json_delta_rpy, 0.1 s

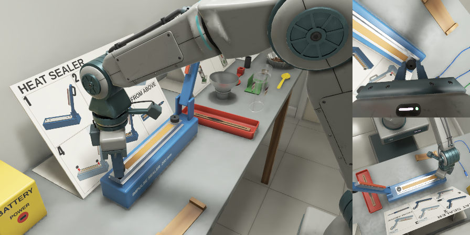R 561 105 96, 0 0 -100, -67 74 0, 26. Camera 204 443 544, 43 -71 -55, -85 -52 0

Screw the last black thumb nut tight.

{"arm": {"position": {"x": 0.0, "y": 0.1, "z": 0.0}, "rotation": {"roll": 0.0, "pitch": 0.0, "yaw": 9.6}, "grip": 0.37}}
